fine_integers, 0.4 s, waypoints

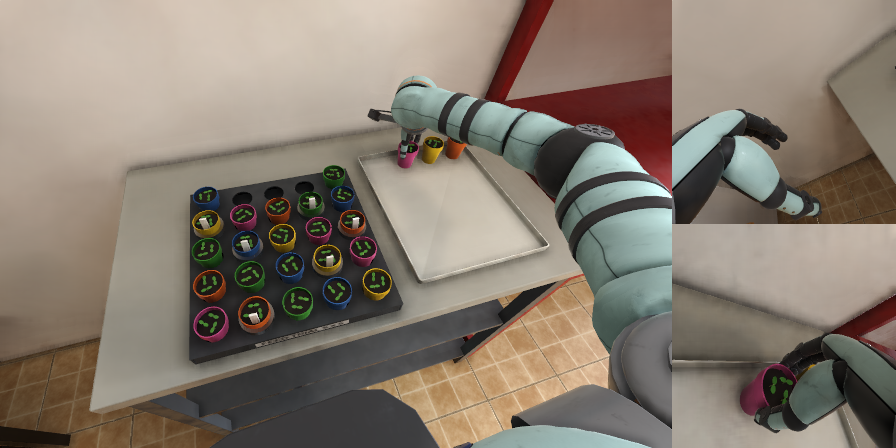R 643 -395 55, 0 0 -100, 68 -74 0, 44, tips 13 12 105, 18 68 105, 4 68 106. L 429 350 263, 0 0 -100, -97 -26 0, 68, tips 13 1 105, 18 -80 106, 3 -80 106. Base. Head -18 48. Camera 108 -24 551, 58 -21 -79, -31 -95 2
64324,-39469,5525,-29232,-11414,-15,4369,1265,1150,10463,1810,6754,10530,370,6805,10551,42851,34951,26275,24928,-19112,27,6834,1277,98,10464,1757,-8001,10566,333,-7991,10570,0,0,0,-3116,8371

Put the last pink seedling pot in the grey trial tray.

64324,-39469,6325,-29255,-11435,-77,2899,1357,2729,10247,1694,5563,10323,372,6106,10351,42864,34973,26264,24952,-19129,38,6885,1284,96,10465,1753,-8016,10564,338,-8006,10571,18,97,-3,-3111,8371
